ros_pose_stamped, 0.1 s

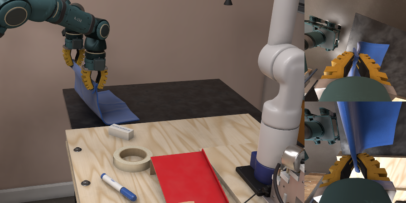R 558 -34 125, -6 -1 -100, 99 15 -6, 5. L 517 242 126, -6 -1 -100, 99 15 -6, 3. Camera 366 -1428 629, 26 89 -37, 96 -27 3
right_pose: {position: {x: 0.5575, y: -0.0339, z: 0.1250}, orientation: {x: -0.653, y: -0.757, z: 0.023, w: 0.023}}
right_gripper: {position: 0.0050}
left_pose: {position: {x: 0.5174, y: 0.2422, z: 0.1260}, orientation: {x: -0.652, y: -0.758, z: 0.022, w: 0.021}}
left_gripper: {position: 0.0029}

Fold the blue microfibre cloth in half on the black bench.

right_pose: {position: {x: 0.5673, y: -0.0331, z: 0.1190}, orientation: {x: -0.653, y: -0.756, z: 0.036, w: 0.032}}
right_gripper: {position: 0.0061}
left_pose: {position: {x: 0.5272, y: 0.2429, z: 0.1200}, orientation: {x: -0.652, y: -0.757, z: 0.034, w: 0.026}}
left_gripper: {position: 0.0031}
